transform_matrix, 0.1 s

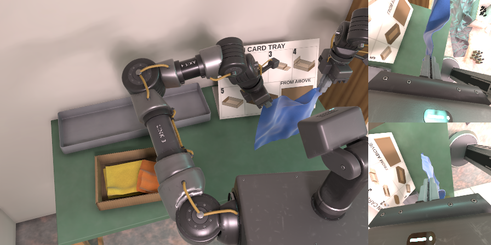R 535 -184 338, -3 13 -99, -99 -13 1, 2. L 492 5 329, 11 -50 -86, -98 -22 0, 2. Base. Camera -242 295 1203, 61 -2 -79, -6 -100 -2
right matrix: 0.128 -0.991 -0.028 0.535 -0.983 -0.131 0.128 -0.184 -0.131 0.011 -0.991 0.338; gripper: 0.002
left matrix: 0.188 -0.976 0.113 0.492 -0.838 -0.219 -0.500 0.005 0.513 0.000 -0.859 0.329; gripper: 0.002
base: 0.000 0.000 0.000

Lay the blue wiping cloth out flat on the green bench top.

right matrix: 0.184 -0.982 -0.032 0.533 -0.973 -0.187 0.137 -0.185 -0.140 0.005 -0.990 0.334
left matrix: 0.185 -0.977 0.102 0.490 -0.859 -0.211 -0.467 0.006 0.478 -0.001 -0.879 0.331; gripper: 0.005
